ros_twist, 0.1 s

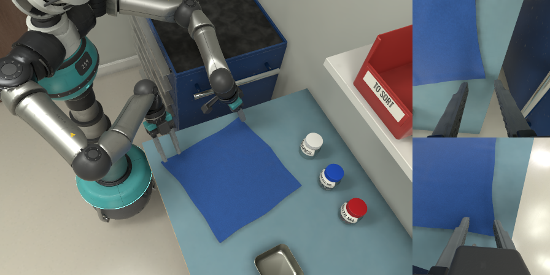R 385 -74 951, 42 -27 -87, -53 -85 1, 40. L 525 161 949, 22 27 -94, -85 53 -5, 44. Camera 673 -541 1962, -18 48 -86, 92 38 2

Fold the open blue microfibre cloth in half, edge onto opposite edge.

right_twist: {linear: {x: -0.011, y: 0.022, z: -0.093}, angular: {x: 0.00, y: 0.00, z: 0.00}}
right_gripper: {position: 0.040}
left_twist: {linear: {x: -0.002, y: 0.015, z: -0.092}, angular: {x: 0.00, y: 0.00, z: 0.00}}
left_gripper: {position: 0.044}
